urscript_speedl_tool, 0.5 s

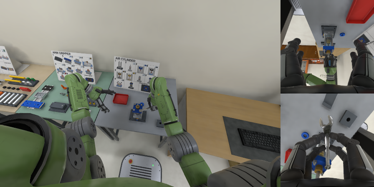R 96 671 365, -1 100 0, 34 0 -94, 8, tips 19 -11 146, 18 12 146, -18 11 145, -18 -11 145. L -216 623 379, 64 76 -10, 15 0 99, 126, tips 18 74 147, 18 -74 147, -18 -74 147, -18 74 147. Base. Camera 824, 0 81 59, 100 0 0

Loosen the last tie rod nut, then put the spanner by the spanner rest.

speedl(in_tool([0.000, 0.006, -0.006, 0.00, -0.01, 0.05]), a=5) # right
rq_move(255) # right
set_thumb([0.000, 0.000, 0.000]) # right
set_index([0.000, 0.000, 0.000]) # right
set_middle([0.000, 0.000, 0.000]) # right
set_ring([0.000, 0.000, 0.000]) # right
speedl(in_tool([0.000, 0.000, 0.000, 0.00, 0.00, 0.00]), a=5) # left
rq_move(0) # left
set_thumb([0.000, 0.000, 0.000]) # left
set_index([0.000, 0.000, 0.000]) # left
set_middle([0.000, 0.000, 0.000]) # left
set_ring([0.000, 0.000, 0.000]) # left
set_base([0.000, 0.000, 0.000])
